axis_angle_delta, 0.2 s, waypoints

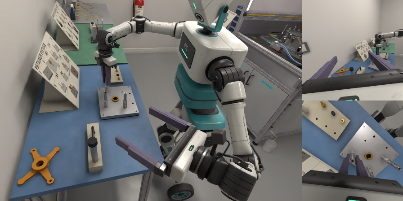R 520 -116 99, 0 0 -100, -63 78 0, 22. L 396 435 344, 73 -68 -7, -68 -73 2, 128. Base. Camera 446 761 709, -17 -75 -64, -99 13 11

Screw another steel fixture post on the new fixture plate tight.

right position: 0.0 0.0 0.0; rotation: 0.00 0.00 -1.00 45.5; gripper: 0.0
left rotation: -0.12 -0.25 0.96 0.1
base: 0.0 0.0 0.0
